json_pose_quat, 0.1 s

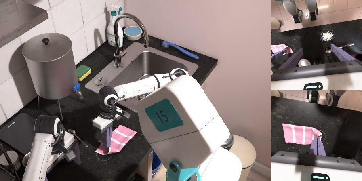R 477 -133 873, 0 15 -99, 4 99 15, 2. L 440 139 1027, 0 0 -100, 0 100 0, 128. Camera -92 471 1971, 41 -60 -69, -83 -55 -1
{"right": {"position": [0.477, -0.133, 0.873], "rotation": [0.000, -0.022, -0.997, -0.075], "gripper": 0.002}, "left": {"position": [0.440, 0.139, 1.027], "rotation": [0.000, 0.000, 1.000, 0.001], "gripper": 0.128}}

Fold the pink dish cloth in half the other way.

{"right": {"position": [0.478, -0.117, 0.859], "rotation": [-0.003, -0.022, -1.000, -0.019], "gripper": 0.003}}
